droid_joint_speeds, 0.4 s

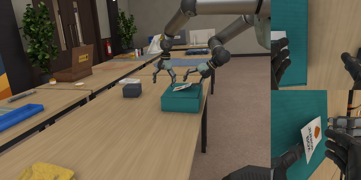R joints 55 28 -99 125 -8 -98 107, 469 -19 138, 79 -1 -62, 62 -1 79, 34, tips 0 -27 145, 23 24 146, 0 25 146, -23 24 146. L joints 100 -3 -123 67 -60 14 -17, 623 -17 133, 12 -1 -99, 99 -1 12, 99, tips 0 59 145, 23 -57 146, 0 -58 146, -23 -58 147. Torso joints 774. Base. Camera 297 1179 480, 38 -88 -30, -92 -37 -9

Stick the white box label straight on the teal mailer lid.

[0.00, 0.00, 0.00, 0.00, 0.00, 0.00, 0.00, 0.73, 0.000, 0.000, 0.000, 0.000, 0.000, 0.000, 0.000, 0.000, 0.000, 0.000, 0.000, 0.000, -0.01, 0.07, 0.04, 0.22, 0.00, -0.13, 0.11, 0.21, 0.000, 0.000, 0.000, 0.000, 0.000, 0.000, 0.000, 0.000, 0.000, 0.000, 0.000, 0.000, 0.000, 0.000, 0.000, 0.000]
